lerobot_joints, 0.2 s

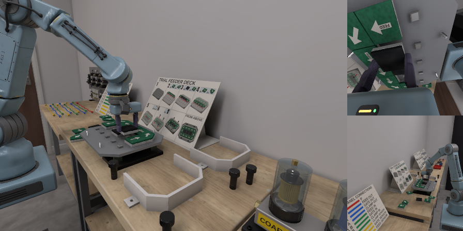R joints 42 16 2 115 -17 57 -143, 378 -274 105, -1 -1 -100, -100 2 1, 54. Torso joints 429. Base. Camera 115 -850 315, 64 72 -26, 75 -66 2
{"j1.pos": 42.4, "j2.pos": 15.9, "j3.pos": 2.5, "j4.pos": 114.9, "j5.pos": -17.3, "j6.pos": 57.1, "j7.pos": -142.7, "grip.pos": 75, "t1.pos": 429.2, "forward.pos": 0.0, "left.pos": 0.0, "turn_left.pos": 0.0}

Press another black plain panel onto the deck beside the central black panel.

{"j1.pos": 42.5, "j2.pos": 16.7, "j3.pos": 2.5, "j4.pos": 115.2, "j5.pos": -17.2, "j6.pos": 56.7, "j7.pos": -142.6, "grip.pos": 62, "t1.pos": 429.2, "forward.pos": 0.0, "left.pos": 0.0, "turn_left.pos": 0.0}
